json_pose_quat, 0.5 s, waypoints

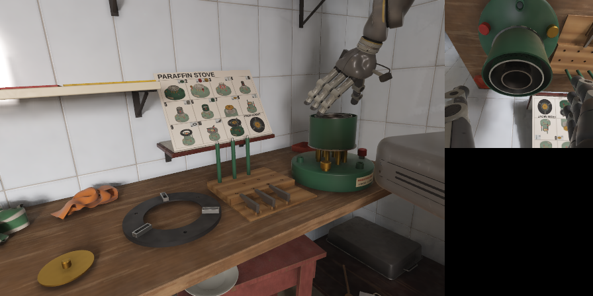R 535 0 270, 47 18 -87, -35 94 1, 152, tips 0 -101 171, 30 99 173, 0 99 173, -30 99 173. Base. Camera -228 487 355, 96 -12 -25, -14 -99 -6
{"arm": {"position": [0.535, 0.000, 0.270], "rotation": [0.254, -0.172, 0.950, 0.050], "gripper": 0.152, "thumb": [0.000, -0.101, 0.171], "index": [0.030, 0.099, 0.173], "middle": [0.000, 0.099, 0.173], "ring": [-0.030, 0.099, 0.173]}, "base": [0.000, 0.000, 0.000]}

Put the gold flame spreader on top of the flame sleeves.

{"arm": {"position": [0.523, 0.005, 0.288], "rotation": [0.253, -0.173, 0.951, 0.050], "index": [0.030, 0.098, 0.173]}}
